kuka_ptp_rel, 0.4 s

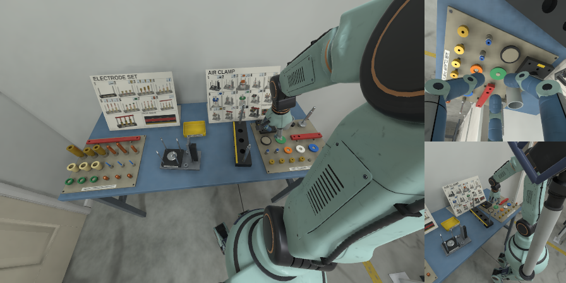R joints 30 -1 128 -16 38 8, 293 -234 1043, 2 -28 -96, 91 -39 14, 29, tips 0 -25 146, 19 11 145, -19 11 145. Torso joints 280. Base. Head -24 54. Camera 39 180 1520, 53 -24 -81, -41 -91 0

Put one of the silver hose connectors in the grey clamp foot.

PTP_REL {A1 2.14, A2 7.55, A3 3.47, A4 -9.49, A5 -8.67, A6 16.07}
GRIP(35.7)
